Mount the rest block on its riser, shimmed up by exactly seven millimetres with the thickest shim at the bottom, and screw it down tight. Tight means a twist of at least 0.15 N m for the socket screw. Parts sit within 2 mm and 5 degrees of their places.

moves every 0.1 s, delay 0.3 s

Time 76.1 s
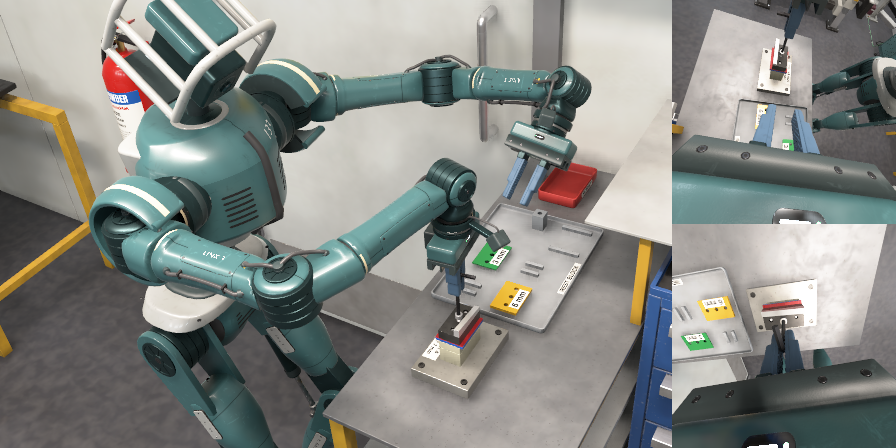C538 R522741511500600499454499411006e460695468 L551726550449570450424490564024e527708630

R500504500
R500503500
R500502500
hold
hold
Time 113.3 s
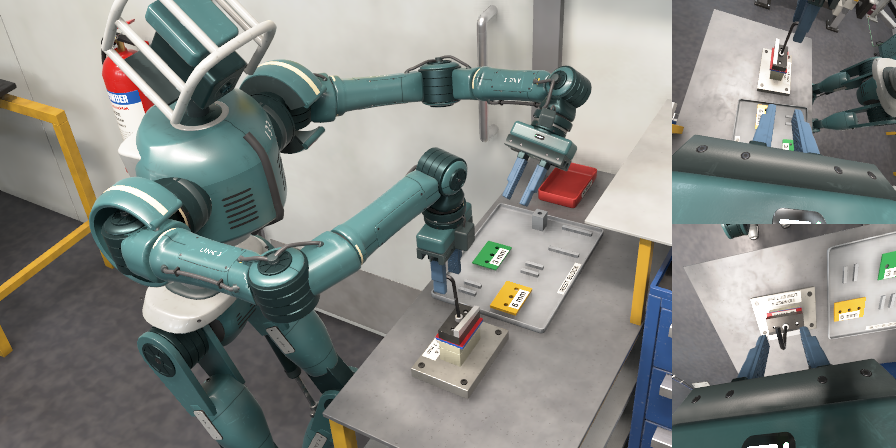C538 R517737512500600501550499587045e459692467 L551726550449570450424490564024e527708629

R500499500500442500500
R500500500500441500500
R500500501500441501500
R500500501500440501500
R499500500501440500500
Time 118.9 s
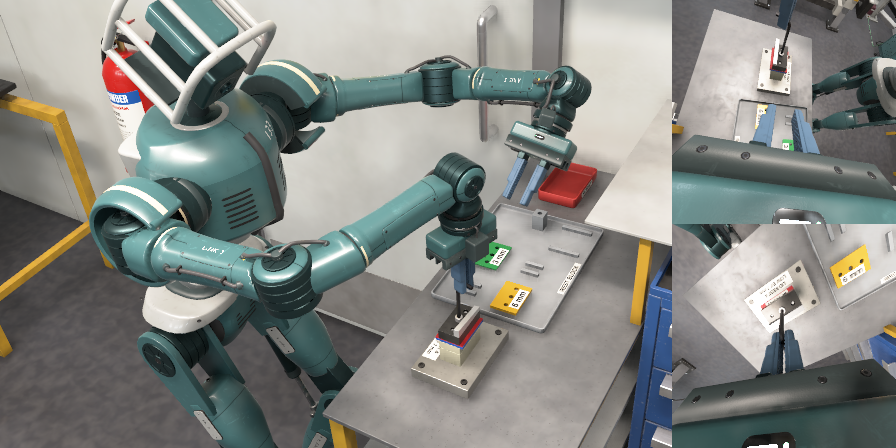C538 R523737507501600500578499562006e460692469 L551726550449570450424490564024e527708629

R502491504502499499500
R506492508505497496500
R514495519511494491500
R521498530518491487500
R527497539524489482500
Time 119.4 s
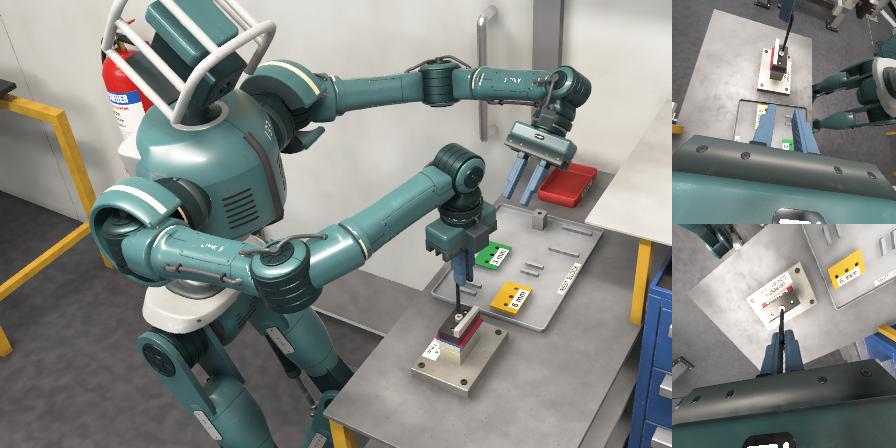C538 R523733507501600501577499563006e460690470 L551726550449570450424490564024e527708629

R530495543526488478500
R528493542525489478500
R524494537522491480500
R517496526515493485500
R511498516509496490500
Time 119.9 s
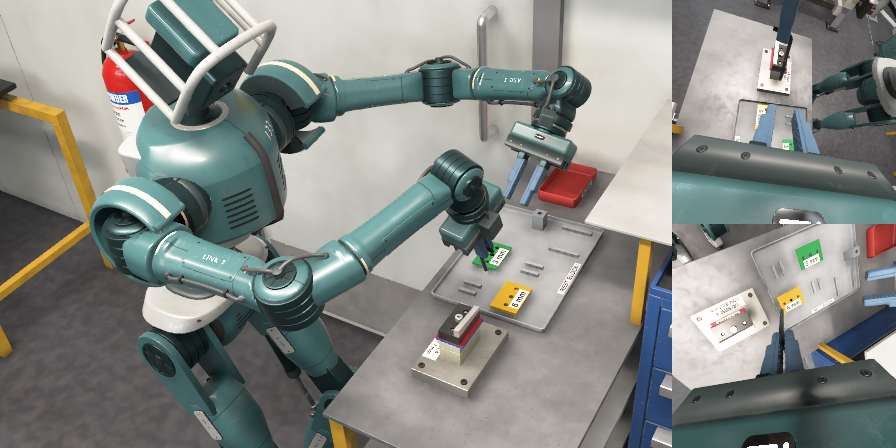C538 R534731522522592531562462568006e460698468 L551726550449570450424490564024e527708629

R505498507505498495500
R501500502
R500500500
hold
hold
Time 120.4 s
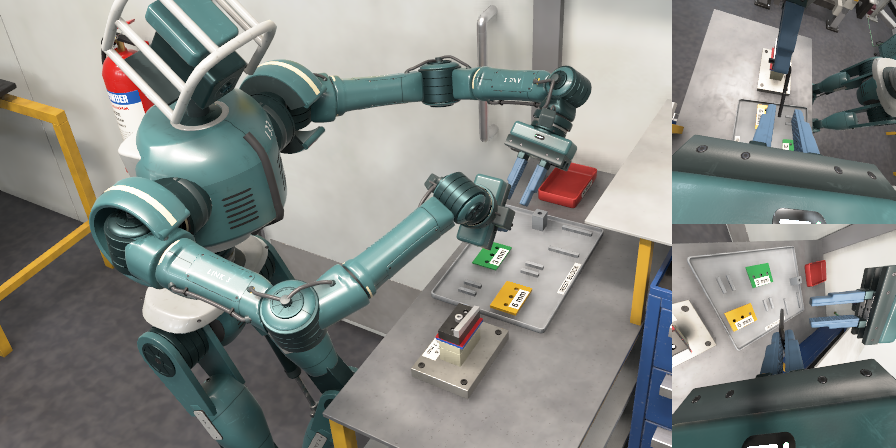C538 R544729536540570559538429559006e460709469 L551726550449570450424490564024e527708629

L498503497
L496506494500499501500
L493509491501498502500
L492511490
L491513490
L491512490
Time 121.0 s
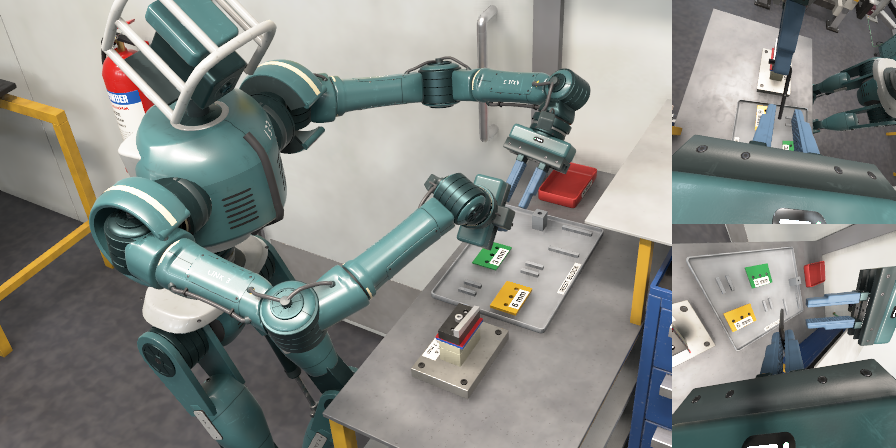C538 R544729536540570559537429559006e460709469 L550727549449570450423489563024e527709629

L493510492
L494508494
hold
hold
L500500500
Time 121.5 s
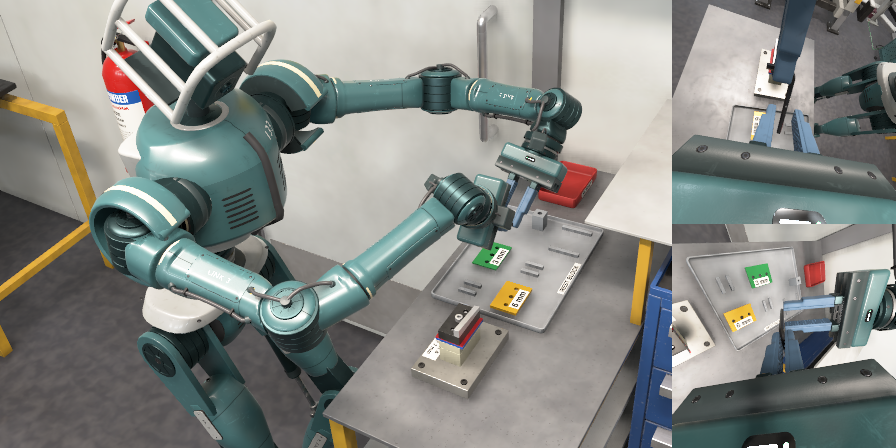C538 R544729536540570559537429559006e460709469 L546733544449570450423488562024e527712629

L500500500500500500476
hold
hold
hold
hold
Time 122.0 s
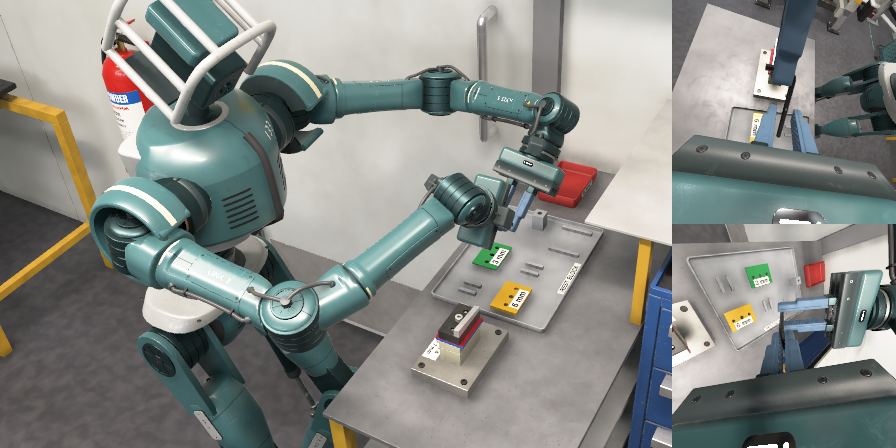C538 R544729536540570559537429559006e460709469 L545734543449570450423488562017e527713629

hold
hold
hold
R500500500500500500521
hold
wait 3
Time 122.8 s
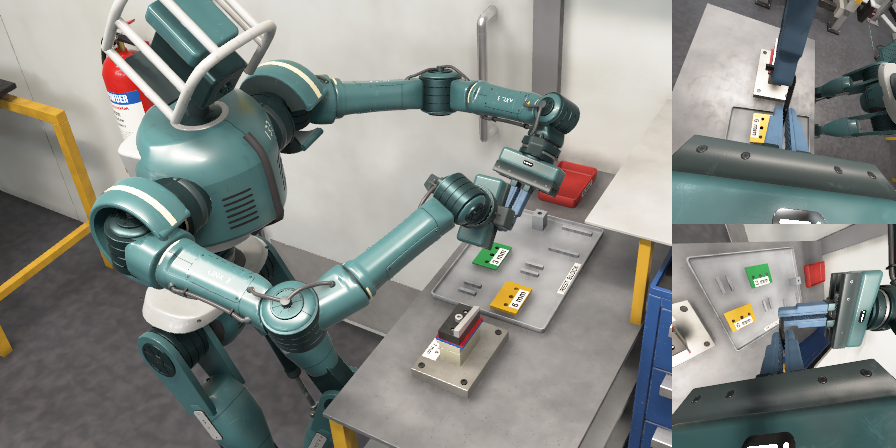C538 R544729536540570559537429559008e460709469 L545734543449570450423488562006e527713629

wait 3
R499498498
R497494495
R493487490 L500501501501498501500
R489481485 L501502503503495502500
R488478482500500500540 L503505507507489504500
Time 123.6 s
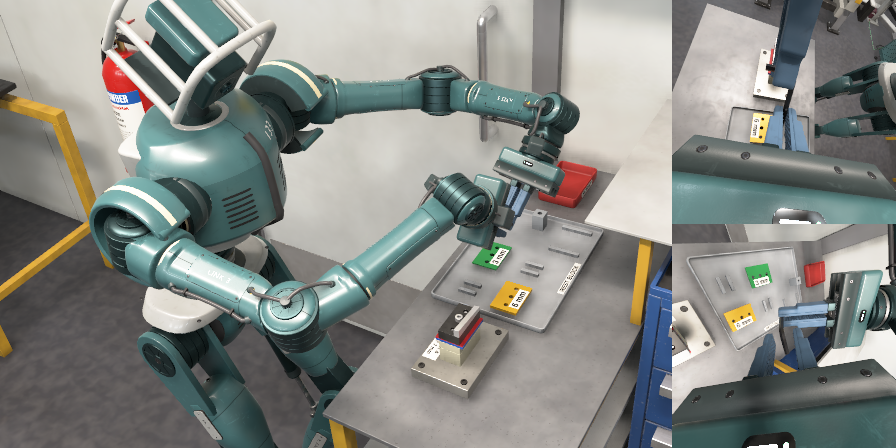C538 R544728536540570559537429559027e460709469 L545734543449570450423488562006e527713629

R489477482500500500540 L506509510512482506500
R491480485500500500540 L508512514517476508500
R493486488500500501540 L509515518521470510500
R495492493500500501540 L511518520523465511500
R498496497500500500540 L513518521522462512500
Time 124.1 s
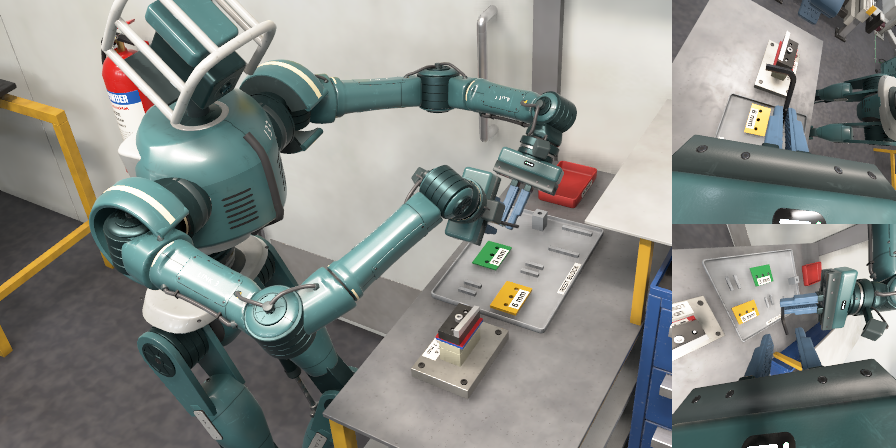C538 R540720529540570559537429559033e455705462 L546736545452572449416480551006e526713632

R500499500500500500540 L515518520521460511500
R500500500500500500537 L515518519520460510500
L516518518518459509500
L518518517517458509500
L520518517516458508500
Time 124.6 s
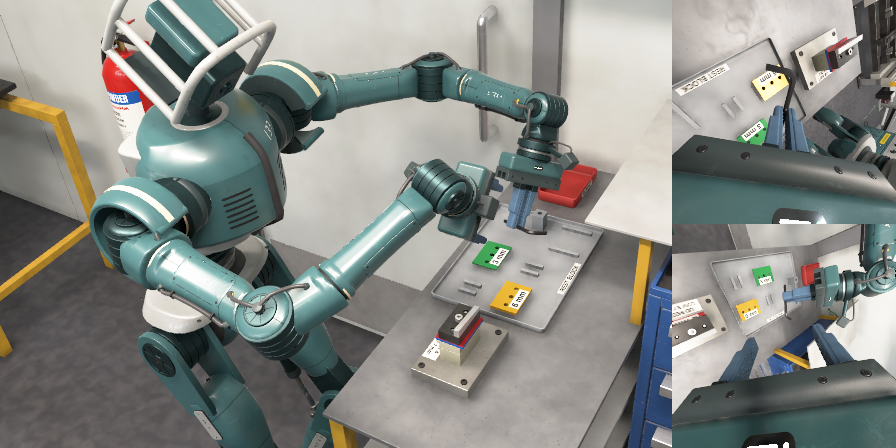C538 R537714525540570559538429559082e454703460 L555747556469585457415455473006e524710640

L521517516515457506500e501494500
L522517515514457505500
L523517514512456505500
L525518512510455503500
L527518512509455501500
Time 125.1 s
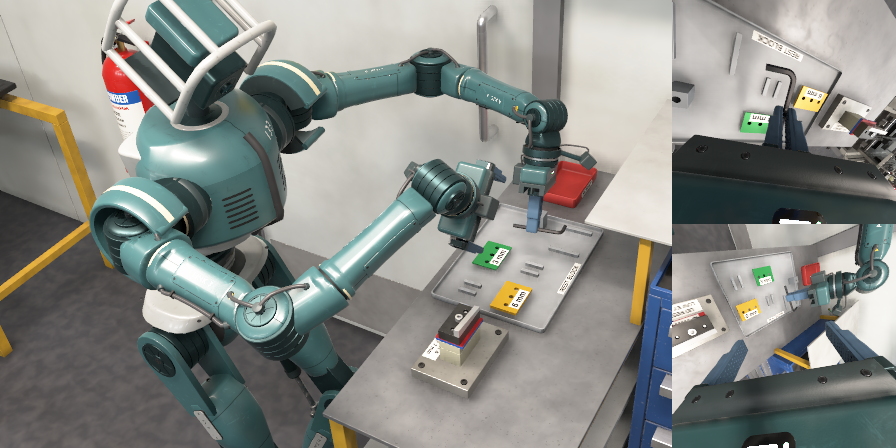C538 R537714525540570559538429559110e454703460 L566757566487594468470465411006e523708642

L528517512508456500500
L528516511506457499500
L524515509505462499500
L519512506504471499500
L512512503503481499500
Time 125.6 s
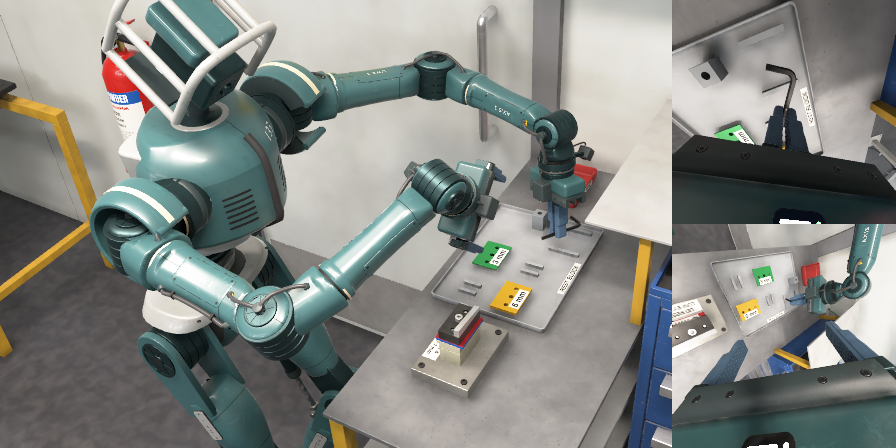C538 R537714525540570559538429559110e454703460 L580767574503598482549483415006e525708637

L506514502501490499500
L502514501
L500512500
L500509499
hold
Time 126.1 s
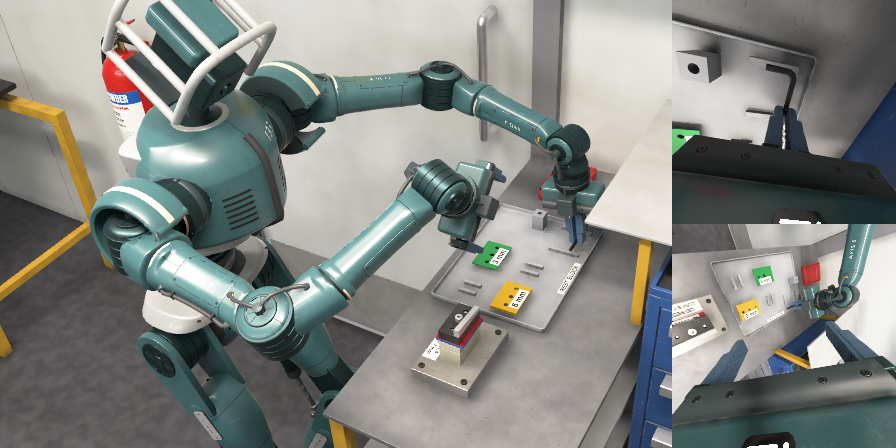C538 R537714525540570559538429559110e454703460 L588773577511599492583486445006e527711631

L499501500500500500514
hold
L500500500
hold
hold
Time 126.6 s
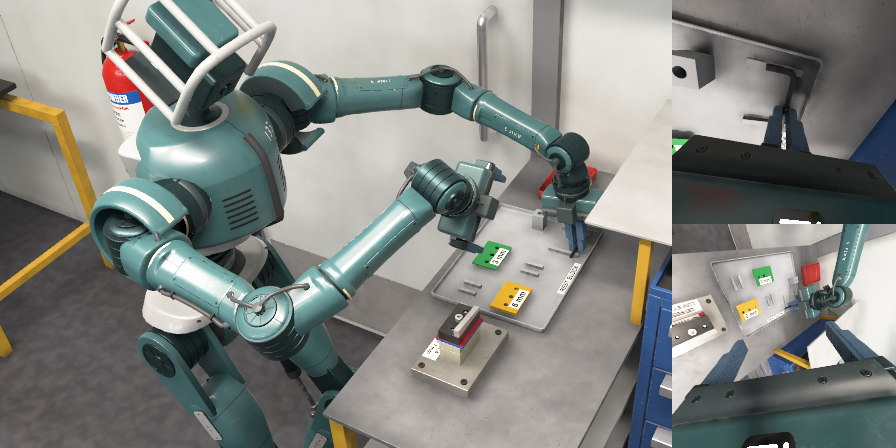C538 R537714525540570559538429559110e454703460 L588778577512599492583486446012e527712630

hold
L500495500
L500489500
L498481500
L494475498500500500540
L482472495500500500540
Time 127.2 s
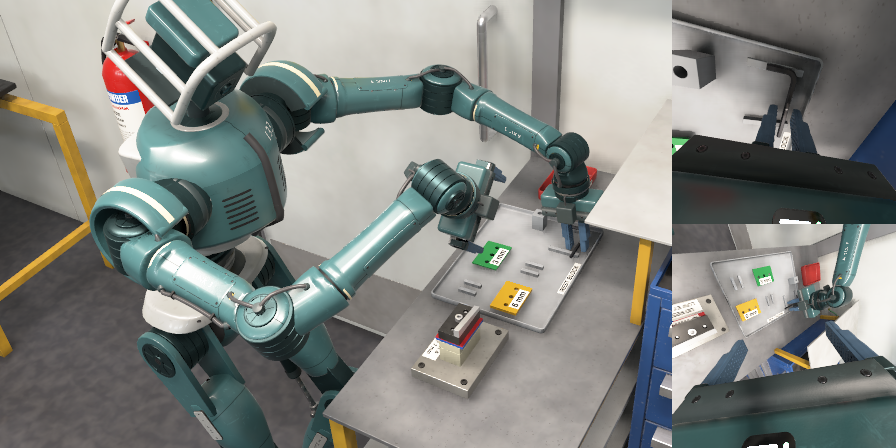C538 R537714525540570559538429559110e454703460 L588777577512599492583486446020e527712630

L470472491500500500540
L464471490500500500540e495485517
L462472491500500501537
L465476491
L470480491
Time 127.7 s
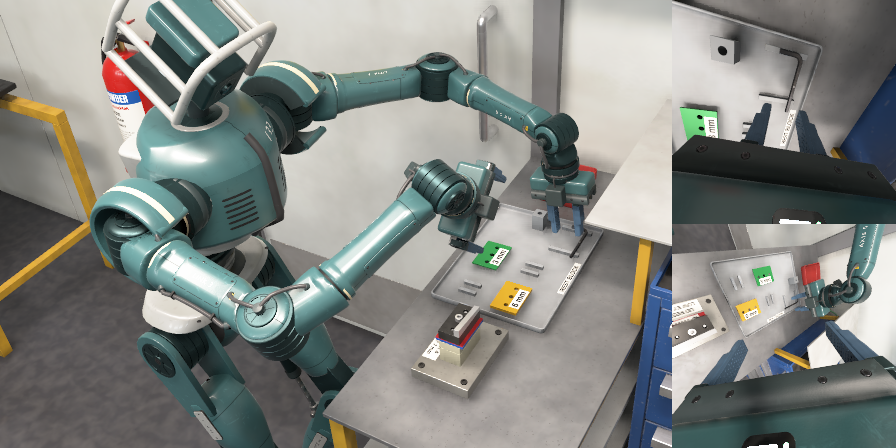C538 R537714525540570559538429559110e454703460 L582766576512599492583486446036e526707636

L479485493
L487490496
hold
hold
hold
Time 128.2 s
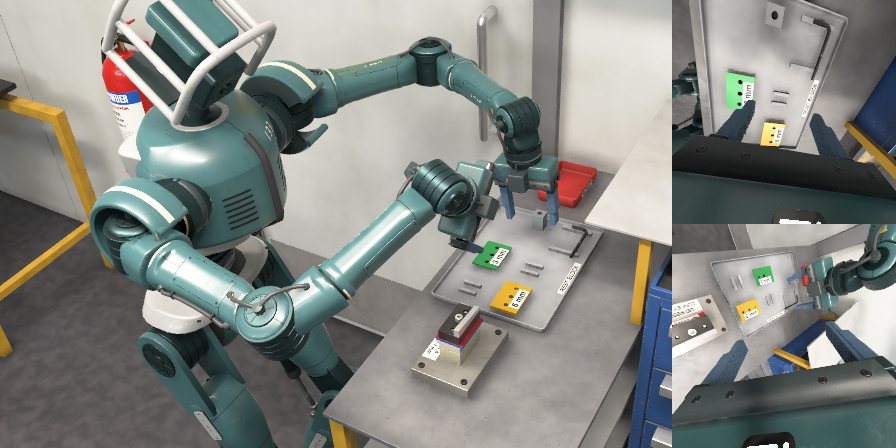C538 R536714525540570559538429559110e454703460 L564752571512599492583486446077e524702641

hold
hold
hold
hold
hold
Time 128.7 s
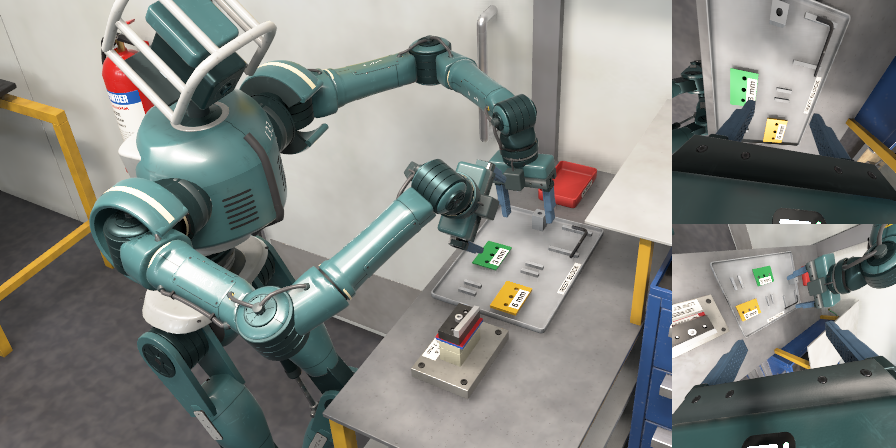C538 R537714525540570559538429559110e454703460 L562751571511599492583486446077e524701641

hold
hold
hold
hold
hold
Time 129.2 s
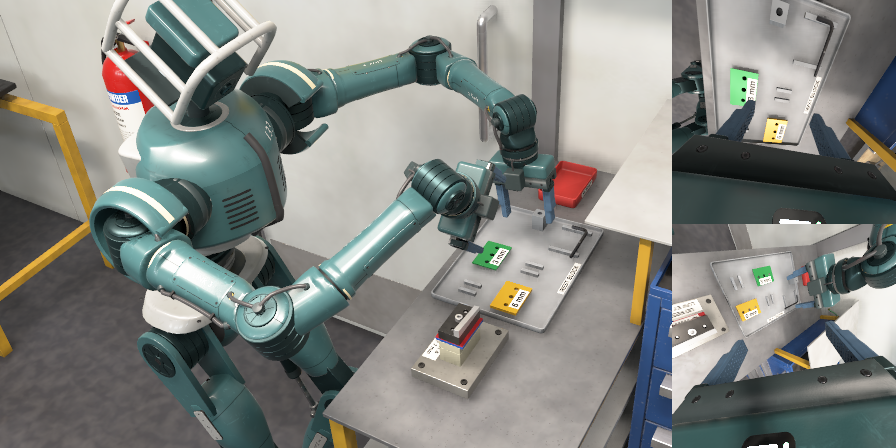C538 R537714525540570559538429559110e454703460 L562751571511599492583486446077e524701641

done
